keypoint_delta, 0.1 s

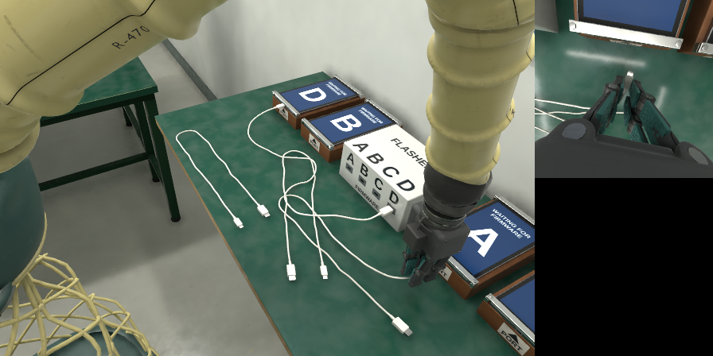R 273 617 434, 2 100 1, 33 0 -94, 12. Base. Camera 1503, 0 67 74, 100 0 0

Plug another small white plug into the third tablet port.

R514503514500499490498499513 B500500500
